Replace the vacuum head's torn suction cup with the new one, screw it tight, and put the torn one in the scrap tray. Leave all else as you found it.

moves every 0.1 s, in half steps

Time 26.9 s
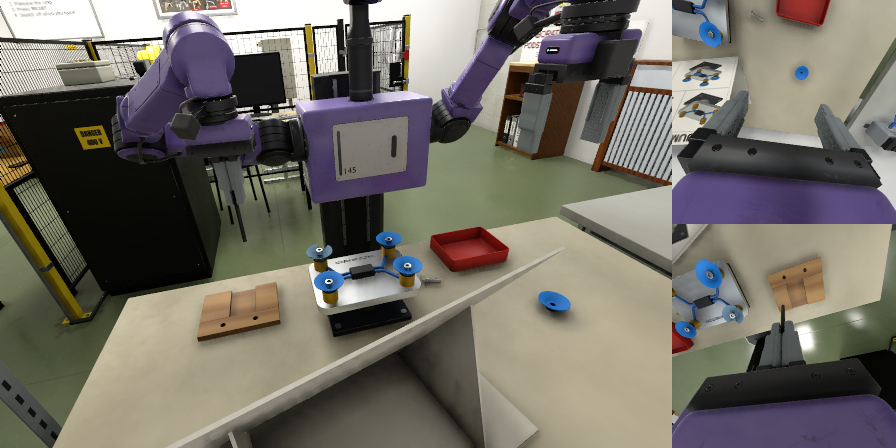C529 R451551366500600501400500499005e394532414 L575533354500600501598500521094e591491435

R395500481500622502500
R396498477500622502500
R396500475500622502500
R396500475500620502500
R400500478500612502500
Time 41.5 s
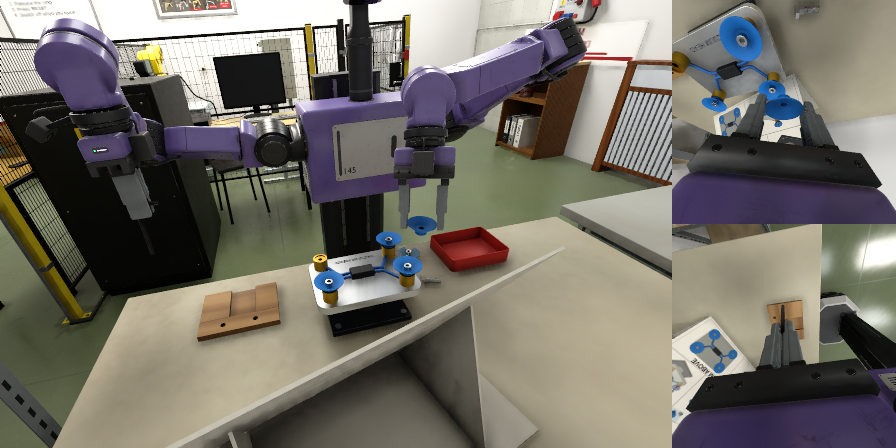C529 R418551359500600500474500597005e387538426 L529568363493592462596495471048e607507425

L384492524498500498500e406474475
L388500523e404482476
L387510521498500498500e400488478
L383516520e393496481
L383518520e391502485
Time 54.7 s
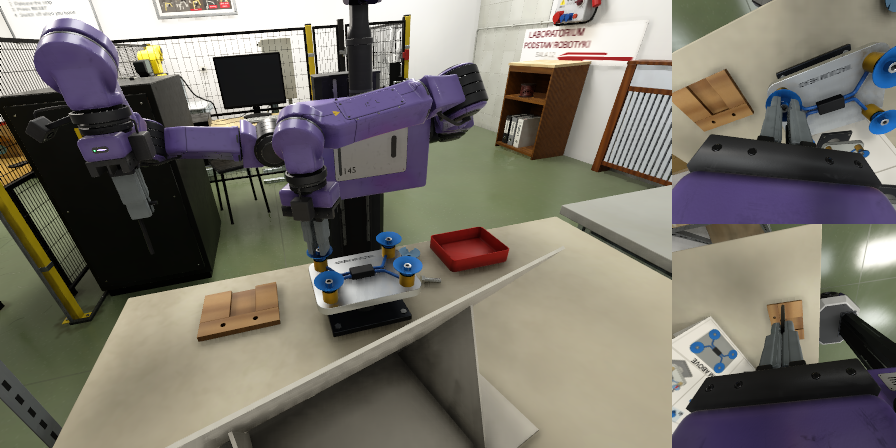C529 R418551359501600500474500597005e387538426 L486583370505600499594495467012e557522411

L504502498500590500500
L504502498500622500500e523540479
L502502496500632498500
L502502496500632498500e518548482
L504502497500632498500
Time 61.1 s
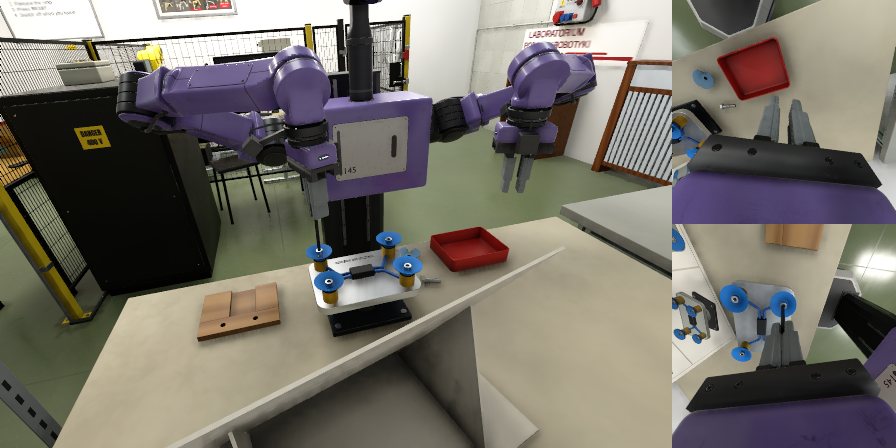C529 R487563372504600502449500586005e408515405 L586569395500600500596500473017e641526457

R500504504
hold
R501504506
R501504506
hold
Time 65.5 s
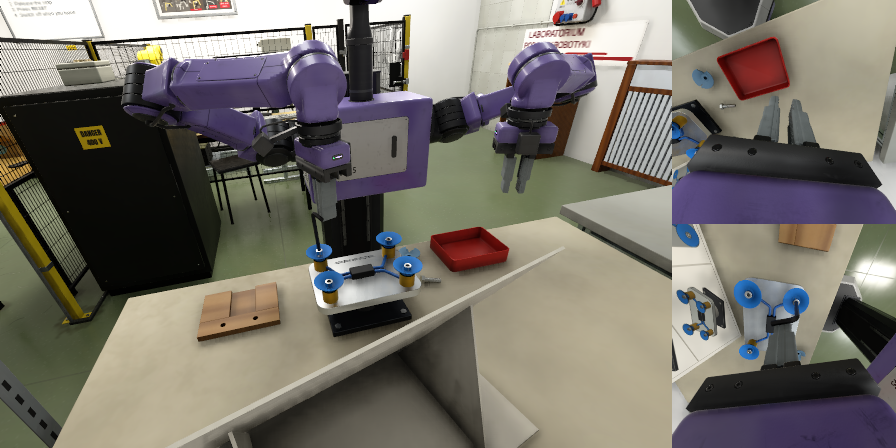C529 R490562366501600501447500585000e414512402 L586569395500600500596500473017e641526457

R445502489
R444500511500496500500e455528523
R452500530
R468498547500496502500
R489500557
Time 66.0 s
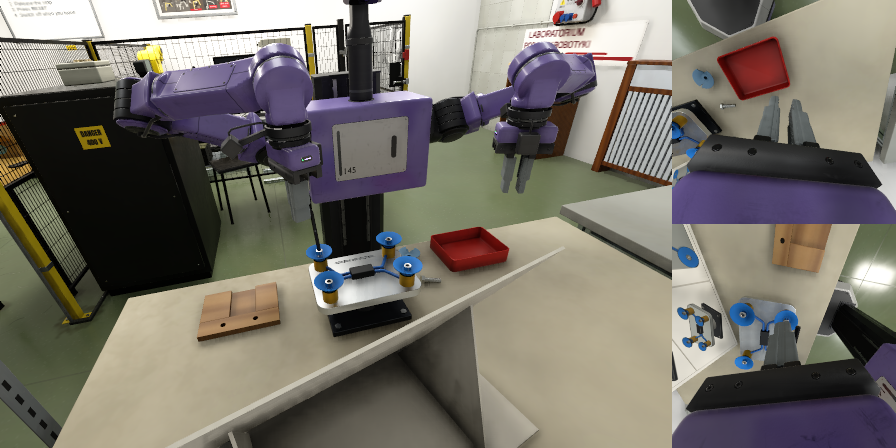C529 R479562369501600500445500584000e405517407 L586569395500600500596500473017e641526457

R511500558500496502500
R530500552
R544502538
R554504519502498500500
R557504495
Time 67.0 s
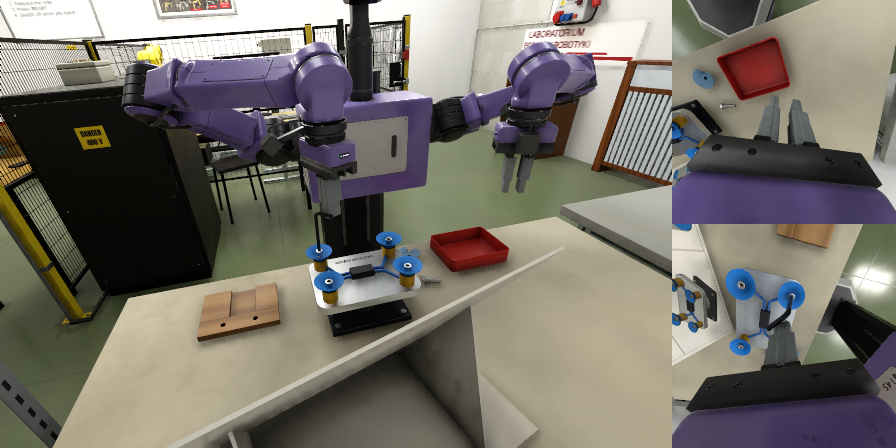C529 R492563369500600501441499581000e415512401 L586569395500600500596500473017e641525457

R457502459498498500500
R444500479498496500500
R441502501
R447502522500496500500
R461504538
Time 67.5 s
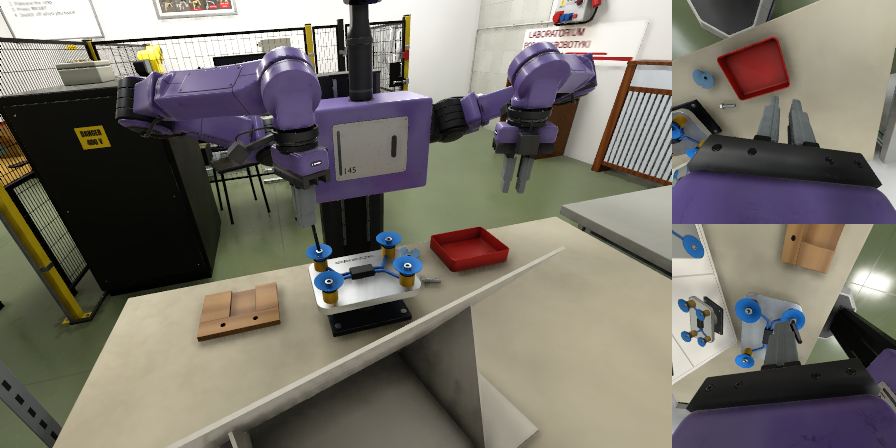C529 R481563365501600500439500580000e407517405 L586569395500600500596500473017e641526457

R478500552
R497500558500498502500
R515498558
R537500547502496500500
R551500530502496500500e531480480
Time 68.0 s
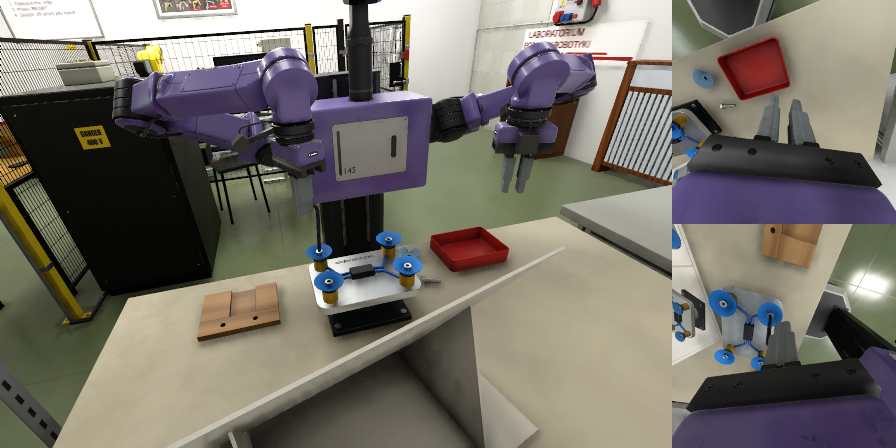C529 R481563377500600500438500578000e404517409 L586569395500600500596500473017e641526457

R560502507
R558502485500498500500
R545502463500498500500
R528500449500496500500
R507500442
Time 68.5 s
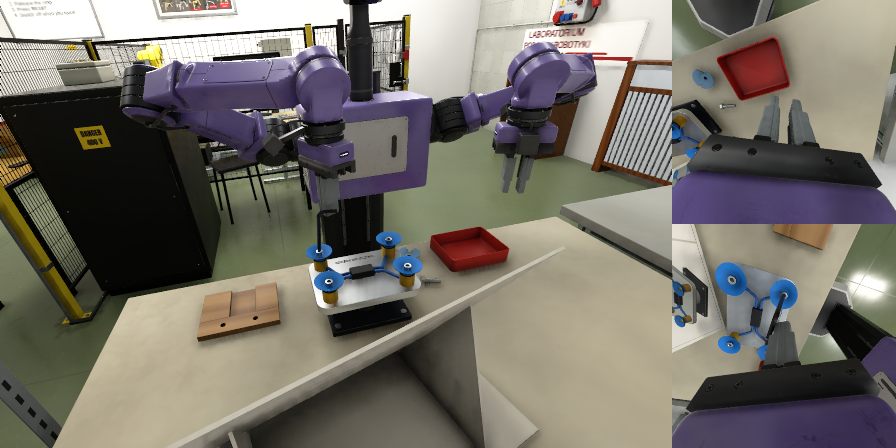C529 R492564373499600501436499577000e414512402 L586569395501600500596500473017e641526457

R487500442
R467502454498498498500
R453502468498496498500
R445502489
R442502509
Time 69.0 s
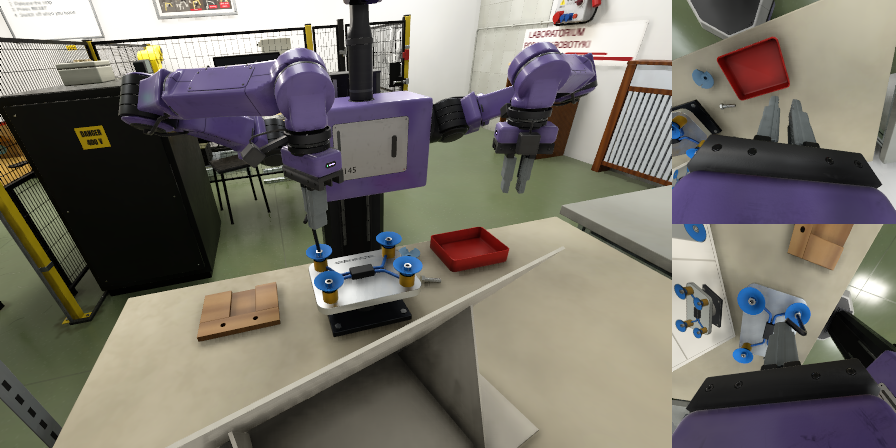C529 R485564364501600501434500575000e410516402 L586569395500600500596500473017e641526457

R450502530500498500500e454528529
R464500546500496502500
R483498556
R505496559
R528498552502498500500
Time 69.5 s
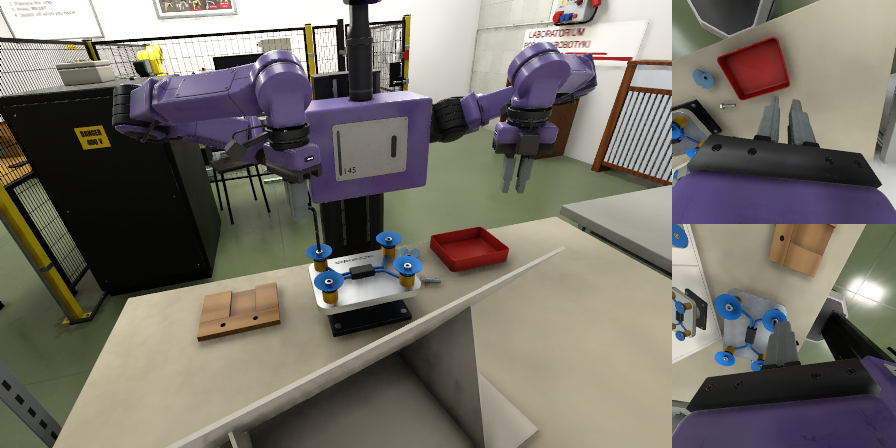C529 R478564374500600500433500574000e402519408 L586569395500600500596500473017e641526457

R546500538502496500500
R556500519
R559502499500496500500
R553502478
R541506461
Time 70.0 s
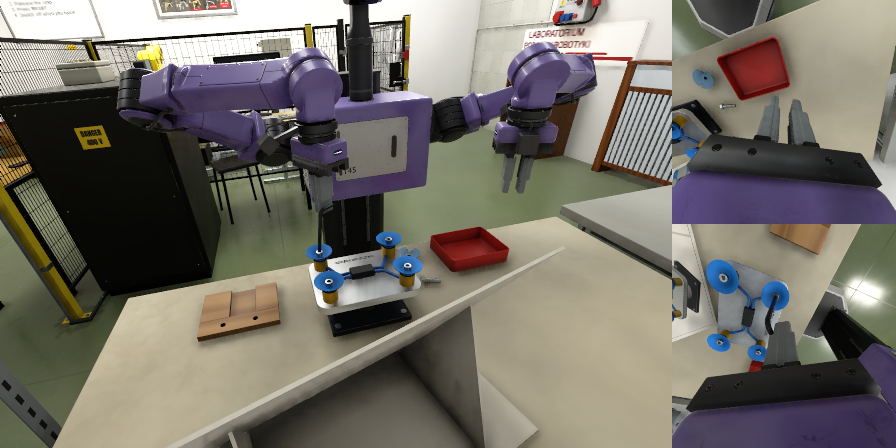C529 R490564377500600500431500572000e411513404 L586569395500600500596500473017e641526457

R520504448500498498500e528506471
R499504441
R478500445500496500500
R467498456
R463498471
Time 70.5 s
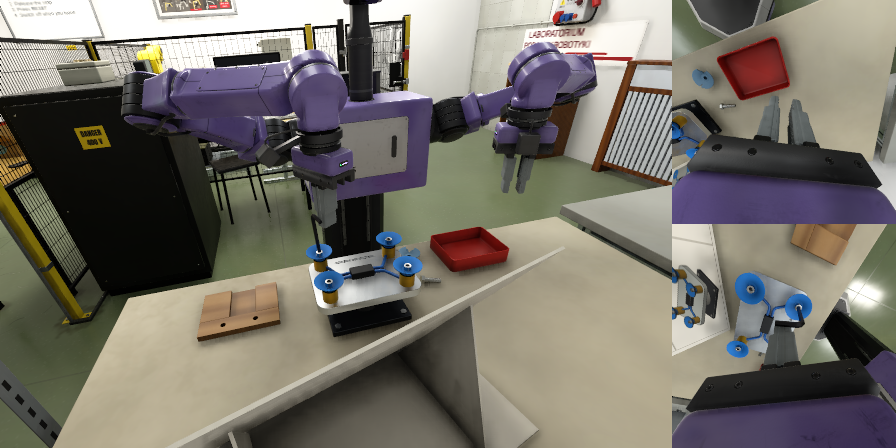C529 R489565366500600501430499571000e414515400 L586569395500600500596500473017e641526457

R465500486
R470502496498498500500
R474500501
R491498495
R514498486
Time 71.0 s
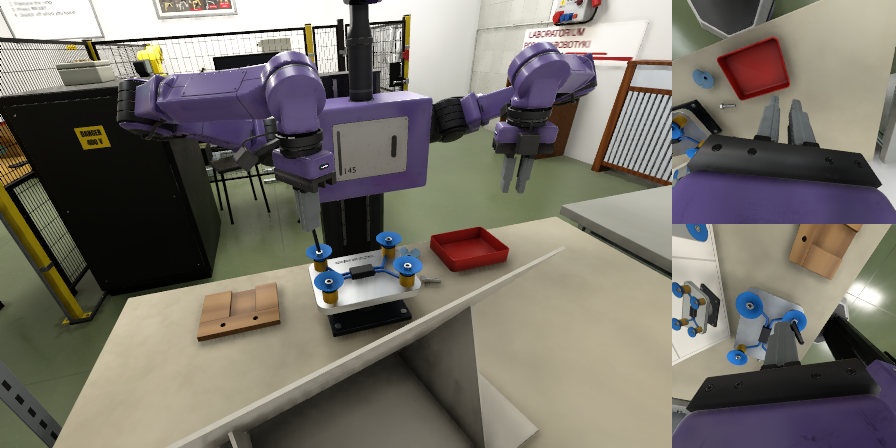C529 R483565364500600500429500570000e409517402 L586569395500600500596500473017e641526457

R528488481
R524466489
R518452504
R517456522
R517472524
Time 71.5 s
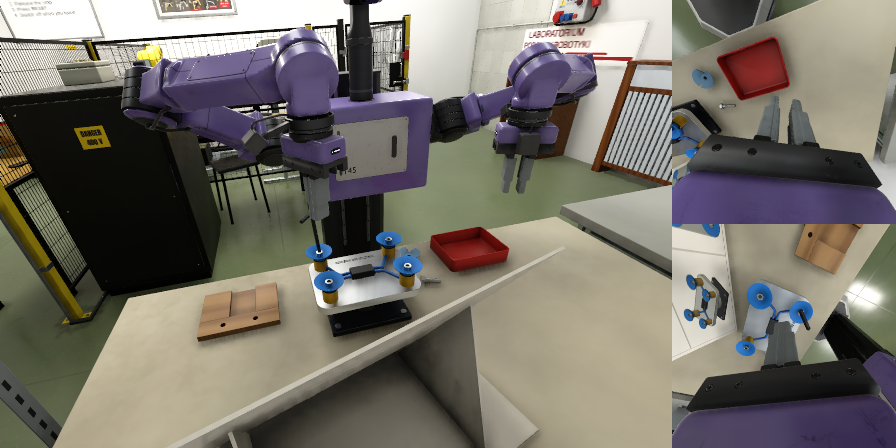C529 R488558363500600500429500570000e414512401 L586569395500600500596500473017e641526457

hold
R505498505
hold
hold
hold
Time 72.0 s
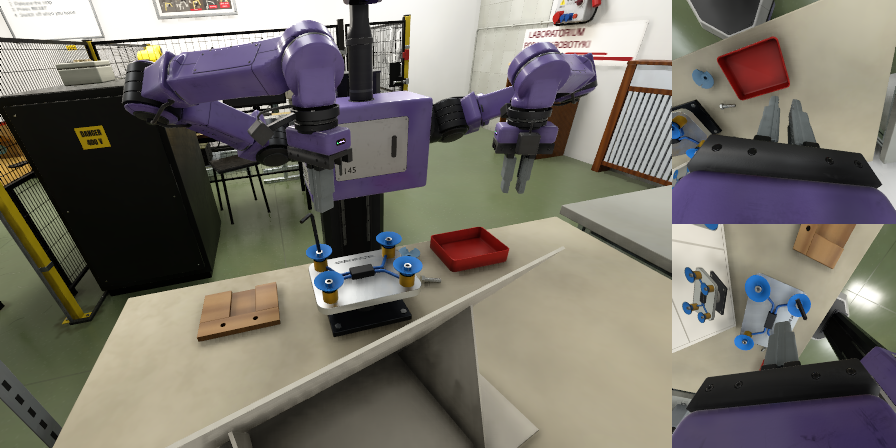C529 R490557365500600500429500570000e415511402 L586569395500600500596500473017e641526457

hold
R480498516500474500526e477520503
R462500528500450500500
R460512527500450500500
R474526517502470500500
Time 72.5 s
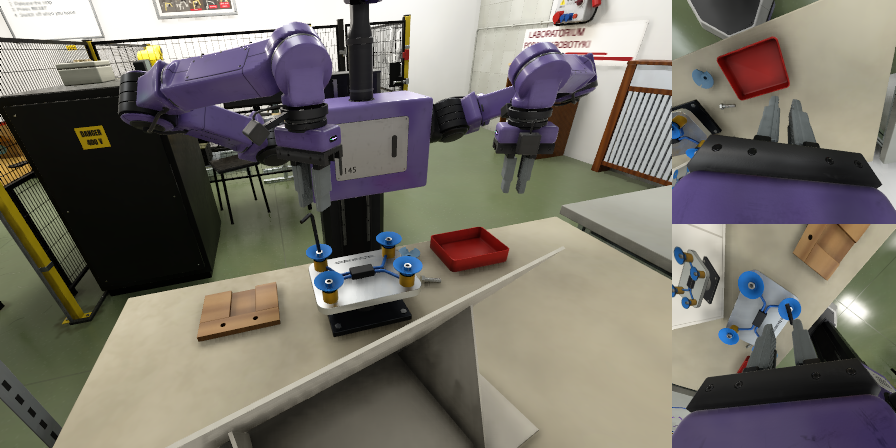C529 R485557368500600500415500553026e410515403 L586569395500600500596500473017e641526457

R491542507502488500500
R500548502
R502536502
R500518502
hold
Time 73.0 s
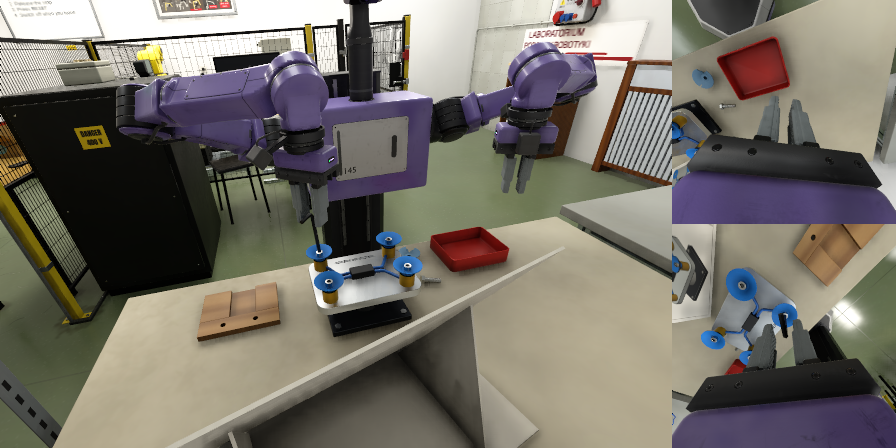C529 R484565369500600501412500548026e407519403 L586569395500600500596500473017e641526457

R500500500
hold
hold
hold
hold
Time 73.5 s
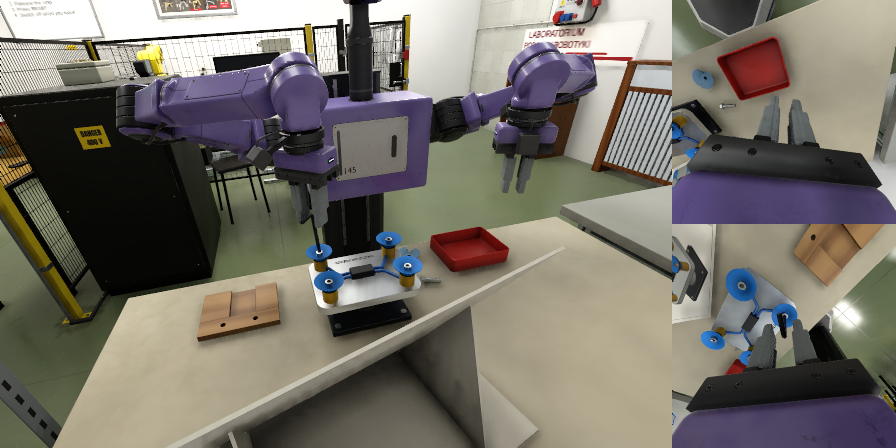C529 R484565369500600501413500548026e407519403 L586569395500600500596500473017e641526457

R500500500500500500474
hold
hold
hold
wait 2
R498502502500538500500
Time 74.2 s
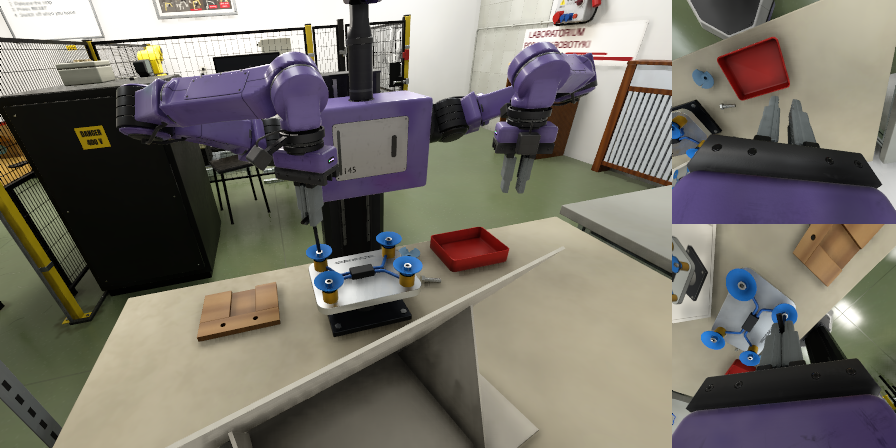C529 R484565369500600501413500549005e407519403 L586569395500600500596500473017e641526457

R497504506500578500500e499486512
R497506510500606500500
R497506512500612500500
R499506512502612500500e500474520
R501506512502612500500e502474518
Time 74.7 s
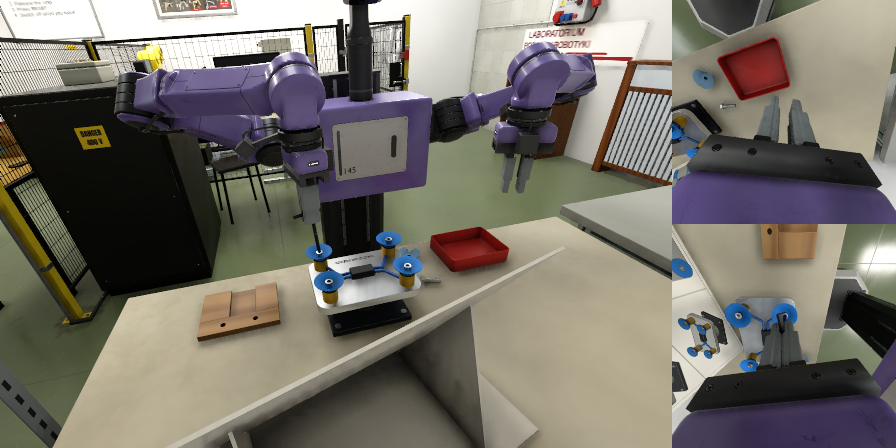C529 R483565371500600499468501595005e407514407 L586569395500600500596500473017e641526457

R503506512502612498500e506474519
R503504512502614498500e508470521
R505506511502614498500e512466522
R507506509502610498500e514464520
R505506509502596498500e512470520
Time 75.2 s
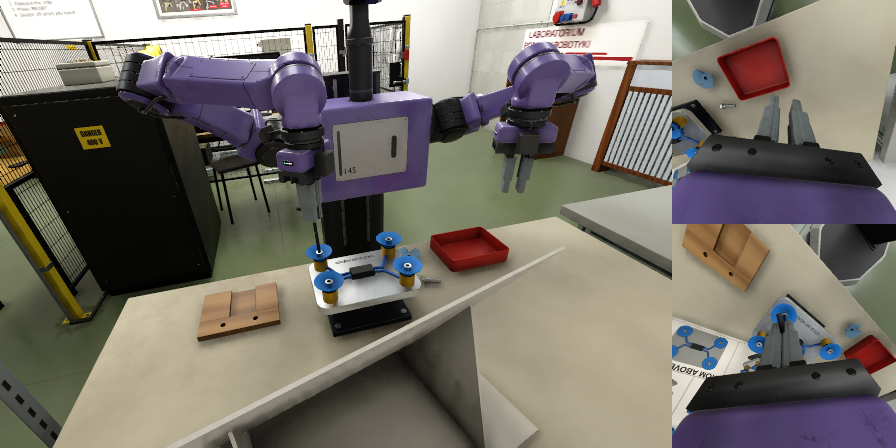C529 R484565372500600498553501585005e409507411 L586569395500600500596500473017e641526457

R501506506502582498500e505484511
R499506506502572498500e499496506
R499506506502566498500e496502500
R497506508500546500500
R497506506500526500500
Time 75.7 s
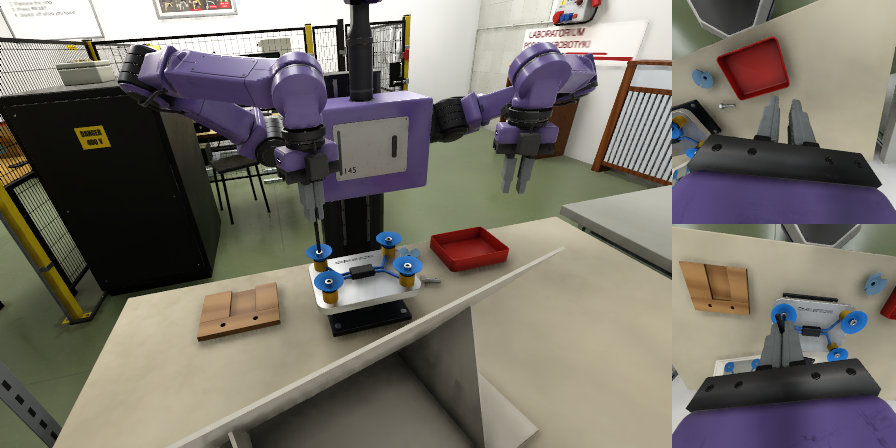C529 R484565373501600499588500547005e410505413 L586569395500600500596500473017e641526457

hold
hold
R495506505500494502500
R495504505500484502500
R495504505500484502500
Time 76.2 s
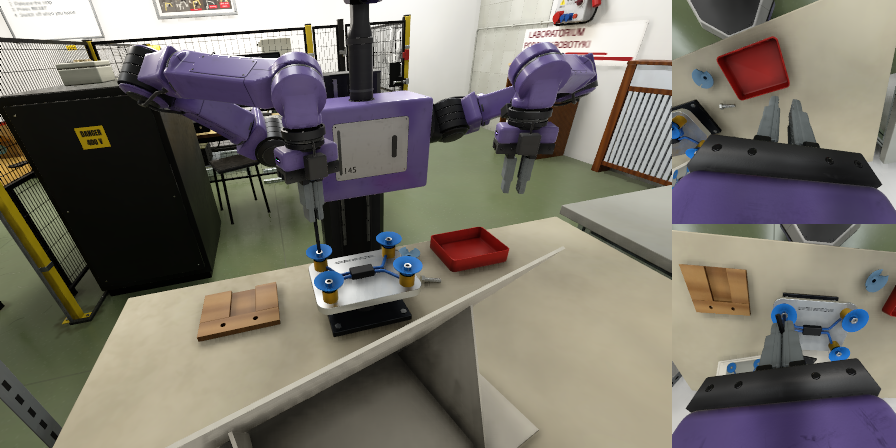C529 R484565373501600499588500548005e410505413 L586569395500600500596500473017e641526457

R495504505502490502500
hold
hold
R497504506502498502521
hold
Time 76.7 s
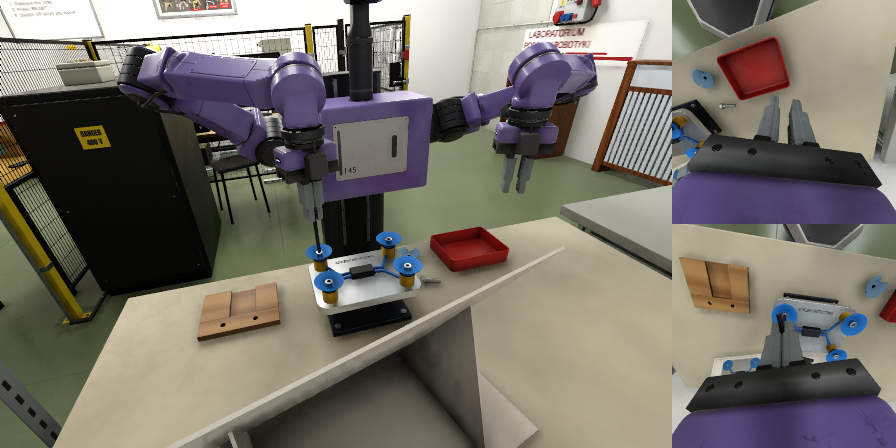C529 R484565373501600498586500552005e409506413 L586569395500600500596500473017e641526457

hold
R498500500502500500500
R500496500
R500474500e500498504
R498450500498496498500e496504503
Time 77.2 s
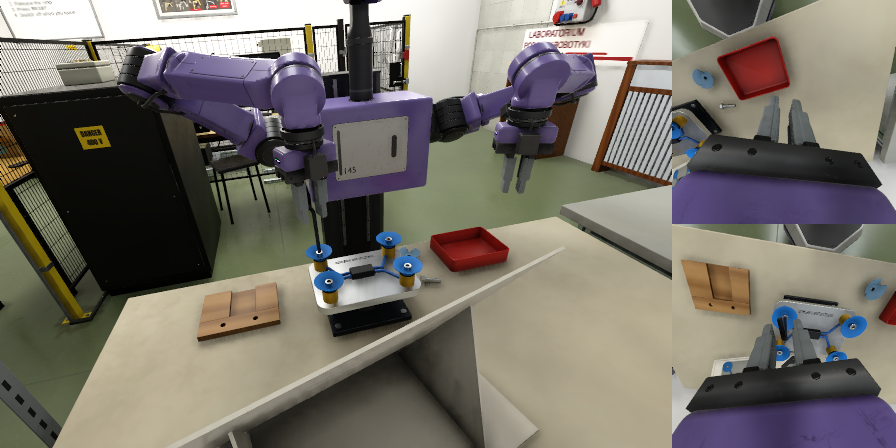C529 R484564374500600500585500552026e409505413 L586569395500600500596500473017e641526457

R493446487487476490500e472532501
R487462476476452481500e447560506
R482484466468426468500e424598511
R480496463465410457500
R482504466468402448500
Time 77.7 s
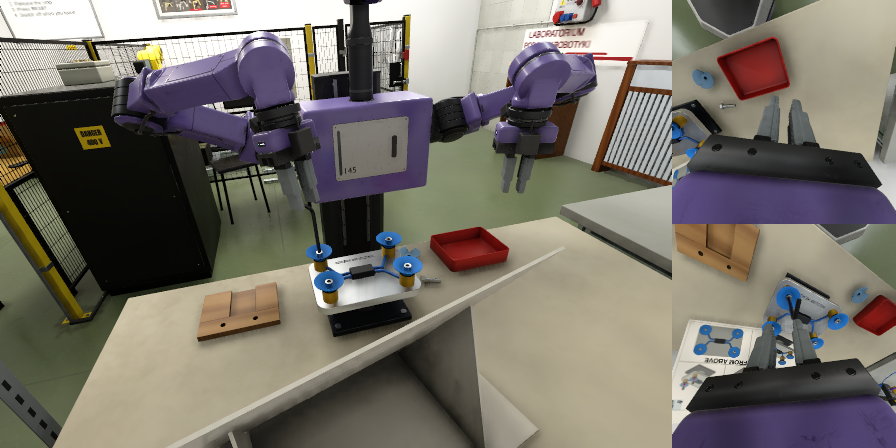C529 R481557368522597486557499582026e397521415 L586569395500600500596500473017e641526457

R485510474473402440500
R494522485483404440500
R500536496491408441500
R505550507501410442500
R506558515509414445500
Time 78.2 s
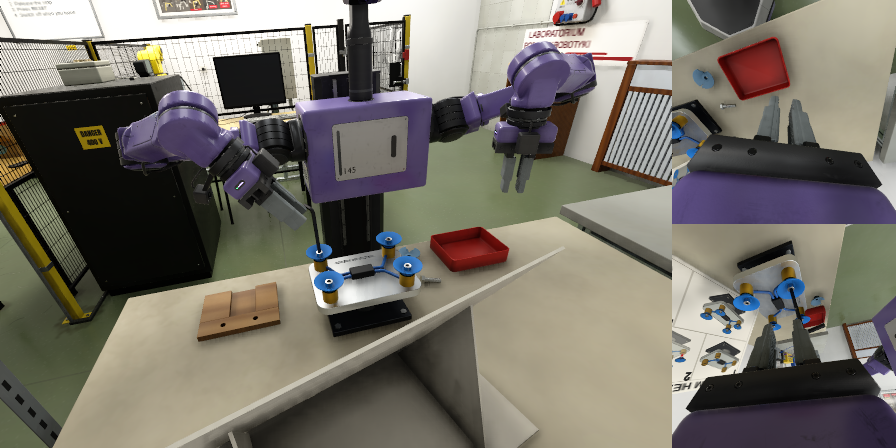C529 R480563366567574511485499599026e388541421 L586569395500600500596500473017e641526457

R512556520512428453500
R519546522512444465500
R527532523508466481500
R531522524
R524512517500496498500
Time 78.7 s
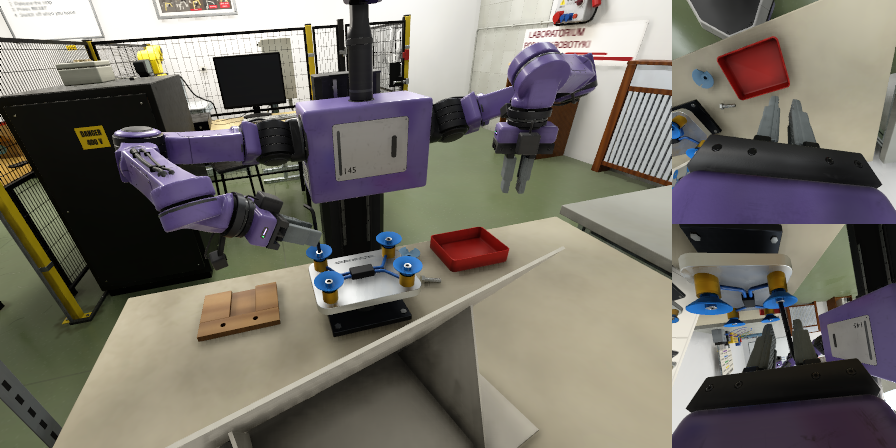C529 R484572370572554544448500585026e393539412 L586569395500600500596500473017e641526457

hold
R502500502
R500500500
hold
hold
hold
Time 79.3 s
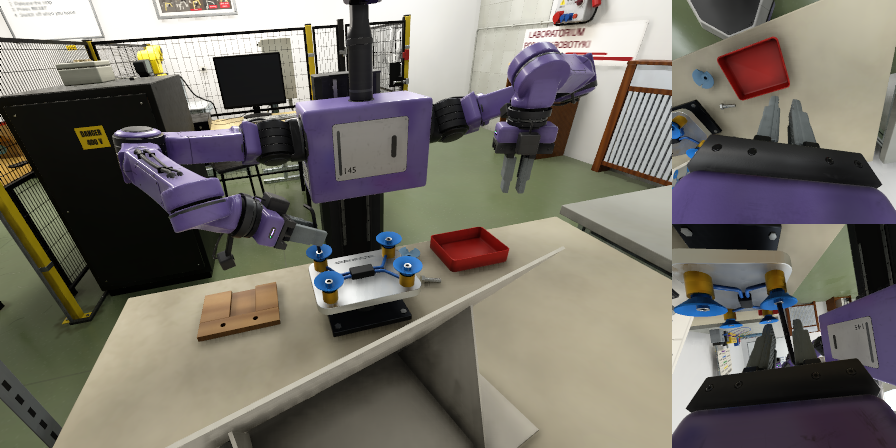C529 R486573372572554544447501585026e393539412 L586569395500600500596500473017e641526457

R500500500500500500474
hold
hold
hold
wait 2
R500488500
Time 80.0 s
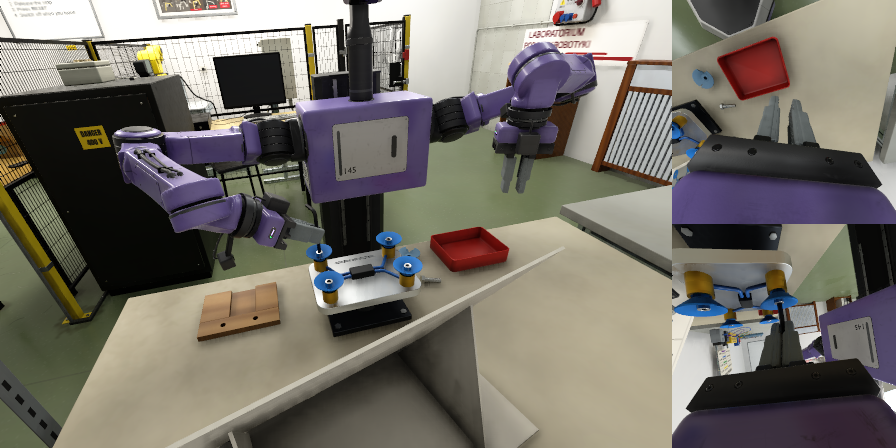C529 R486573372572554544447501585006e393539412 L586569395500600500596500473017e641526457

R498474500
R496456500498500504500
R492450499495502507500
R482460496490504519500
R469480492484506530500
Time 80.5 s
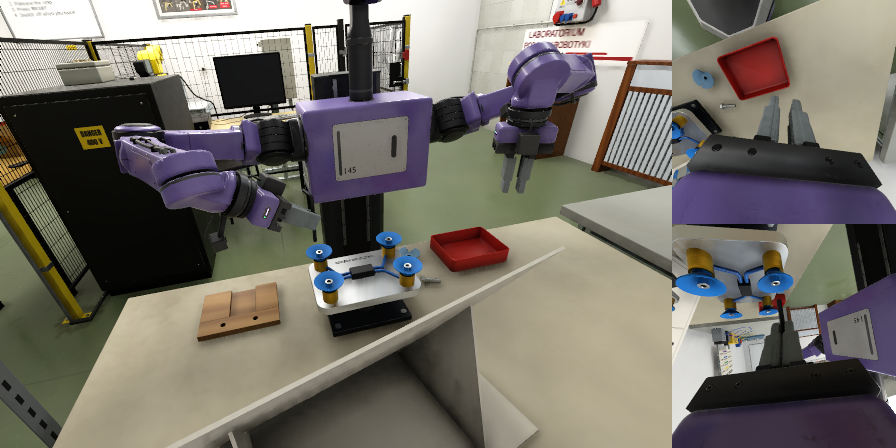C529 R484565371570559541449501586006e393537413 L586569395500600500596500473017e641526457

R463500491480508536500
R459514491477508538500
R455528493477508544500
R445540491475510553500
R433552490472512563500
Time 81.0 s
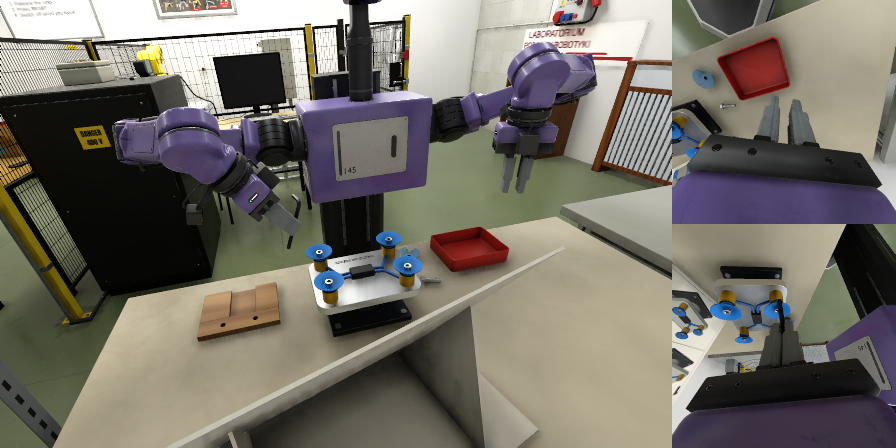C529 R474568369548584525454500589006e391535416 L586569395500600500596500473017e641526457

R423560489467514571500
R417564488467514577500
R419562490469514577500
R427558491475514574500
R435556490478514568500
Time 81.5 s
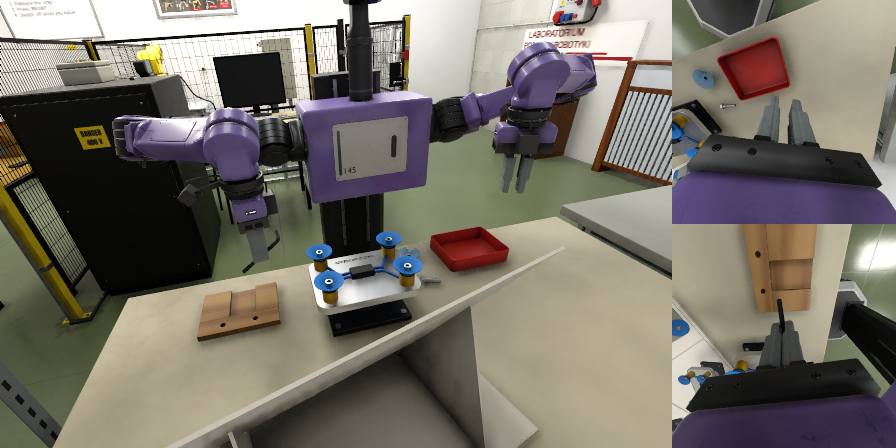C529 R456582367496600500465499594006e392534417 L586569395500600500596500473017e641526457

R435554490480512566500e524478469
R437554490480512562500
R446554494486510553500
R461554493489508541500
R478554497495504526500
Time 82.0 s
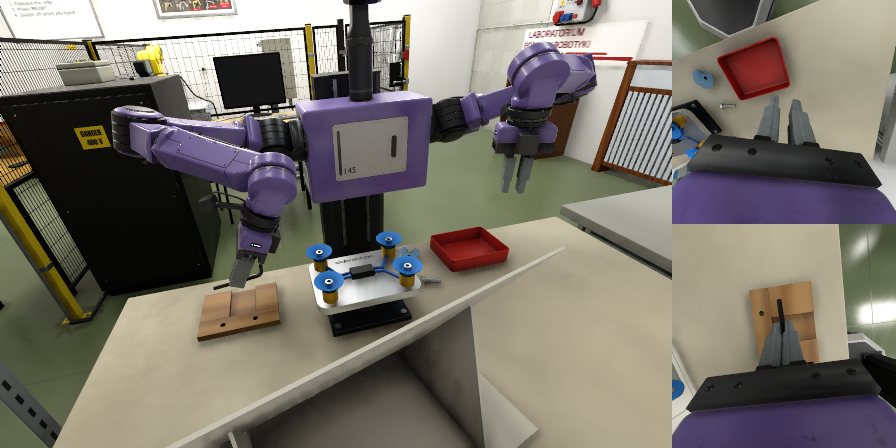C529 R443595365453588490475498597006e398529409 L586569395501600500596500473017e641526457

R490552499
R498538500
hold
hold
hold
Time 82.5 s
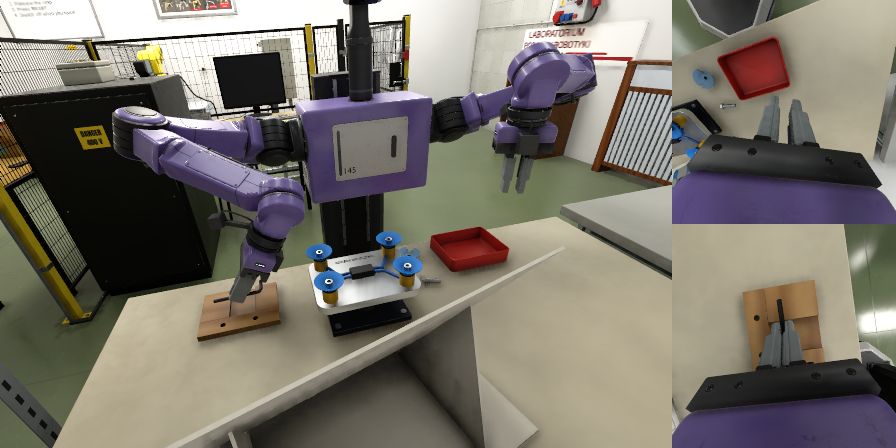C529 R442602364448585489476498597006e400529406 L586569395500600500596500473017e641526457

hold
R500510500
R500520502498498500500
R500524502
R502520502
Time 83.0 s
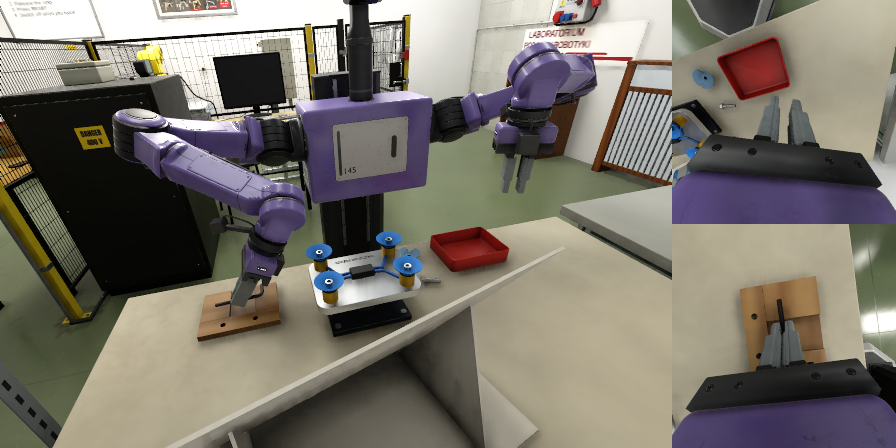C529 R442605364448585488475499597006e400530406 L586569395500600500596500473017e641526457

R502516502
R500512500
hold
hold
hold
R500500502500500500514 L473514503500500500540
